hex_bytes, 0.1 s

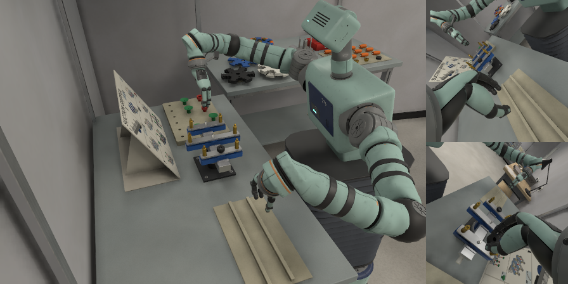R -44 553 1010, -3 100 6, 23 7 -97, 19, tips 13 24 105, 17 56 106, 3 55 105. L 110 611 585, 0 100 0, 31 0 -95, 36, tips 13 -15 104, 18 -64 105, 3 -63 105. Base. Camera 750, -2 58 81, 100 3 0

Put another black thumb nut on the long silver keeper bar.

7F589B7F18027E9728F148008008008008008008008008008008008008008008008DD800800800800800800800800800800800800
